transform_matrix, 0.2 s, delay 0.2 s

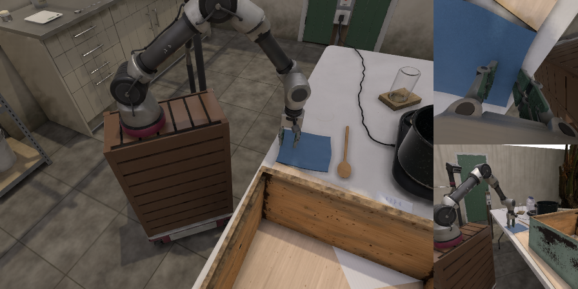R 489 466 785, 0 0 -100, -57 -82 0, 42. Camera 1189 17 1591, -69 15 -71, 28 96 -7
matrix: 0.823 -0.568 -0.002 0.489 -0.568 -0.823 -0.001 0.466 -0.001 0.002 -1.000 0.785; gripper: 0.042

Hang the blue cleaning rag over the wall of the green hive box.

matrix: 0.813 -0.582 0.005 0.486 -0.582 -0.813 -0.002 0.466 0.005 -0.001 -1.000 0.775
